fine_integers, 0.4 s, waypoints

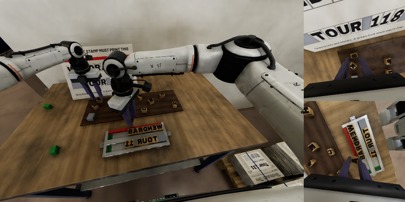R 421 49 74, -4 -1 -100, -88 46 3, 29. L 617 255 58, -1 -1 -100, -3 -100 1, 37. Base. Camera 150 -10 465, 69 -9 -72, -12 -99 0
42057,4916,7356,16030,-26515,-134,2926,61654,25450,5802,31354,-420,-133,3712,0,0,0

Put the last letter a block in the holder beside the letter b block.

38409,8678,6404,22171,-21320,-485,2332,61944,25439,5612,31404,-336,-8,3712,-2,-2,-3
